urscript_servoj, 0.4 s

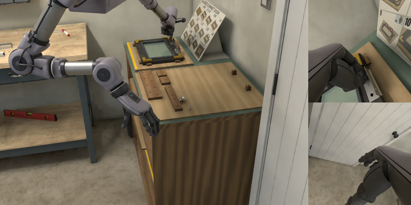R joints -42 14 136 0 -58 8, 257 -317 173, -1 -10 -100, 100 5 -2, 96, tips 15 -12 123, 26 105 124, 5 106 125, -16 106 122, -40 102 103. L joints -31 52 45 32 -40 109, 6 830 54, 0 0 -100, 50 -87 0, 0, tips 14 -39 124, 21 -54 126, 5 -43 68, -11 -40 60, -27 -38 55. Torso joints 678. Base. Camera 652 -1211 843, -31 81 -51, 94 33 -4
servoj([-0.7349, 0.2483, 2.3747, 0.0016, -1.0107, 0.1459]) # right
rq_move(0) # right
set_thumb([0.015, -0.012, 0.123]) # right
set_index([0.026, 0.105, 0.124]) # right
set_middle([0.005, 0.106, 0.125]) # right
set_ring([-0.016, 0.106, 0.122]) # right
set_little([-0.040, 0.102, 0.103]) # right
servoj([-0.5332, 0.9015, 0.7844, 0.5499, -0.7068, 1.9034]) # left
rq_move(255) # left
set_thumb([0.014, -0.039, 0.124]) # left
set_index([0.021, -0.054, 0.126]) # left
set_middle([0.005, -0.043, 0.068]) # left
set_ring([-0.011, -0.040, 0.060]) # left
set_little([-0.027, -0.038, 0.055]) # left
set_torso([0.678])
set_base([0.000, 0.000, 0.0000])

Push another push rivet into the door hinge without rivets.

servoj([-0.7372, 0.2576, 2.3748, 0.0022, -1.0088, 0.1542]) # right
servoj([-0.5074, 0.8833, 0.7628, 0.5299, -0.7032, 1.8948]) # left
set_thumb([0.019, -0.058, 0.117]) # left
set_index([0.019, -0.032, 0.116]) # left
set_middle([0.005, -0.044, 0.064]) # left
set_ring([-0.012, -0.042, 0.057]) # left
set_little([-0.027, -0.040, 0.052]) # left
set_base([0.000, 0.000, -0.0001])
